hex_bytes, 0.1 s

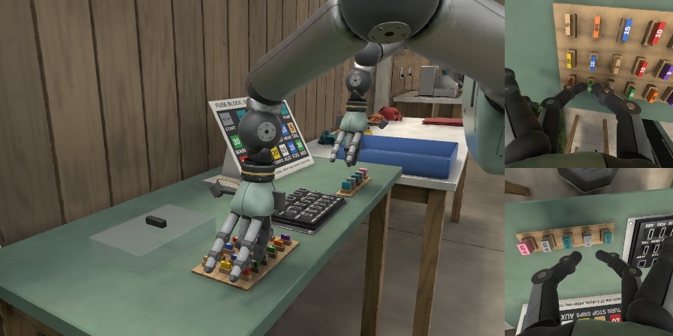R 296 281 1126, -6 99 -10, -52 -12 -84, 21, tips 0 -20 145, 23 102 129, 0 18 146, -23 102 129. L -1 341 637, -6 99 -10, 51 12 85, 8, tips 0 14 145, 23 -102 129, 0 -12 147, -23 -98 133. Base. Camera 373, 0 26 97, 100 1 0

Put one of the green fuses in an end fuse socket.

800800800800800800D66800800800800800800800800800800800800800800800800800800FFF80080080080080080080080F801800800800800800800
